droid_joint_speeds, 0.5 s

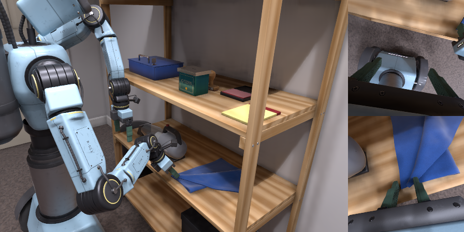R joints 1 32 -31 112 3 -69 47, 415 -242 503, 57 -6 -82, -11 -99 0, 34. L joints 123 -18 -136 110 -61 31 -84, 287 -46 647, -1 1 -100, -1 -100 -1, 110. Torso joints 57. Camera -114 -951 1132, 55 74 -38, 80 -60 0

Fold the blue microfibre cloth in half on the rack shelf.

[0.09, 0.08, 0.14, 0.14, 0.14, -0.25, 0.03, 0.74, 0.00, 0.00, 0.00, 0.00, 0.00, 0.00, 0.00, 0.00, 0.000]
